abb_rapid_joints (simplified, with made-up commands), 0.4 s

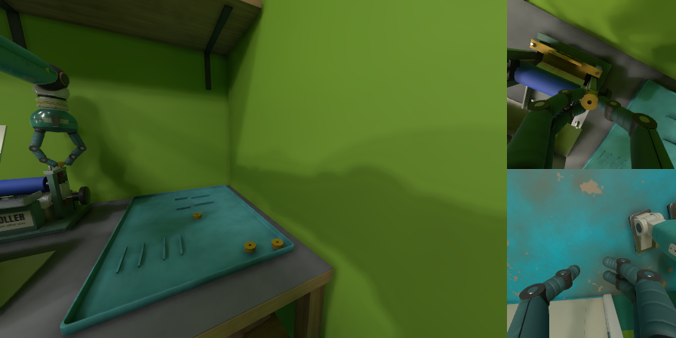R joints -1 34 -76 52 -31 -18 37, -83 -337 346, 0 0 -100, 34 94 0, 33, tips 0 -26 146, 12 24 147, -12 24 147. L joints 120 127 -125 46 -73 87 -56, 105 824 974, -6 1 -100, 99 9 -6, 13, tips 0 15 143, 12 -16 145, -12 -14 145. Torso joints 450. Base. Head 46 11. Camera 170 66 1047, 68 71 -19, 72 -70 0
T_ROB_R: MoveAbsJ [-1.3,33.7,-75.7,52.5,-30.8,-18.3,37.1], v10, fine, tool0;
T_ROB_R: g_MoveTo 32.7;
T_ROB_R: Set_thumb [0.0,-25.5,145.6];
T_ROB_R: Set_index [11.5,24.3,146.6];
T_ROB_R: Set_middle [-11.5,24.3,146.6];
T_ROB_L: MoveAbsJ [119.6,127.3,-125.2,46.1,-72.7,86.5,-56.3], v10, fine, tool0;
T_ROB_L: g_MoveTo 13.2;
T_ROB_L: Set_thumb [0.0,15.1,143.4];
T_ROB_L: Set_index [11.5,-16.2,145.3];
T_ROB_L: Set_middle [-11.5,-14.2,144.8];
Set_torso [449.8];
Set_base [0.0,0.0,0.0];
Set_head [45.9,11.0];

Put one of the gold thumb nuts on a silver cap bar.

T_ROB_R: MoveAbsJ [-1.2,34.0,-75.8,52.9,-30.6,-18.5,37.0], v10, fine, tool0;
T_ROB_R: g_MoveTo 33.2;
T_ROB_R: Set_thumb [0.0,-25.8,145.7];
T_ROB_R: Set_index [11.5,24.5,147.1];
T_ROB_R: Set_middle [-11.5,24.5,147.1];
T_ROB_L: MoveAbsJ [118.7,132.4,-119.2,53.6,-77.8,84.9,-107.8], v80, fine, tool0;
T_ROB_L: g_MoveTo 0.0;
T_ROB_L: Set_thumb [0.0,-6.9,133.4];
T_ROB_L: Set_index [11.5,5.8,135.5];
T_ROB_L: Set_middle [-11.5,4.8,135.8];
Set_torso [449.0];
Set_base [-0.1,0.1,0.0];
Set_head [45.9,10.9];
